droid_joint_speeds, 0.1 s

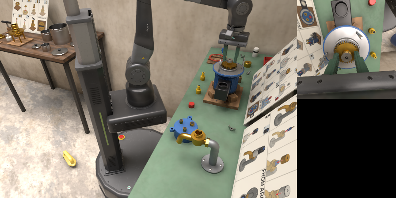R joints 11 16 88 0 75 -62, 451 -140 964, 0 1 -100, -78 63 0, 35. Torso joints 320. Base. Camera -49 -948 1459, 12 78 -61, 98 -20 -6

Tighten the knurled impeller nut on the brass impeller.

[-0.03, -0.01, 0.02, -0.03, -0.02, 0.54, 0.88, 0.000, 0.000, 0.000, 0.00]
